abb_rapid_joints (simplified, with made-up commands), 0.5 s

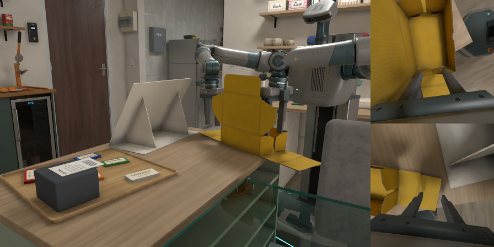R joints 104 39 -111 103 99 -71 62, 606 -195 55, 0 7 -100, -3 -100 -7, 61. L joints 100 35 -101 99 98 -81 -29, 621 165 88, 1 -3 -100, -100 4 -1, 66. Torso joints 580. Base. Camera 1507 824 345, -57 -79 -21, -81 59 0
T_ROB_R: MoveAbsJ [103.6,38.8,-111.5,102.9,99.4,-71.4,62.4], v10, fine, tool0;
T_ROB_R: g_MoveTo 60.5;
T_ROB_L: MoveAbsJ [100.1,34.7,-101.5,99.0,97.7,-81.4,-29.1], v10, fine, tool0;
T_ROB_L: g_MoveTo 65.5;
Set_torso [580.0];
Set_base [0.0,0.0,0.0];

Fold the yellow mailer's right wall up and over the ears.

T_ROB_R: MoveAbsJ [101.4,38.3,-113.5,103.4,96.9,-68.1,64.2], v80, fine, tool0;
T_ROB_L: MoveAbsJ [99.3,33.0,-101.5,98.6,97.6,-80.8,-27.9], v40, fine, tool0;
T_ROB_L: g_MoveTo 66.2;
Set_torso [579.1];
